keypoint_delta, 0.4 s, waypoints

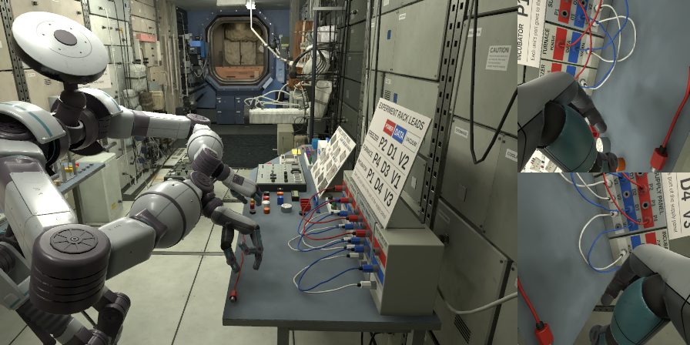R -40 550 846, 16 77 -62, 97 -1 24, 19, tips 22 31 153, 22 86 155, 8 54 93. L -34 551 1282, 23 77 60, -94 1 35, 18, tips 22 -31 153, 23 -85 155, 8 -54 93. Base. Camera 653, 0 32 95, 100 1 0

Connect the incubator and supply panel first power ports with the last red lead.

R491549498452497504463497482t500499500i500500500m500500500 L498549506447499500461500521t500501500i500500500m500500500
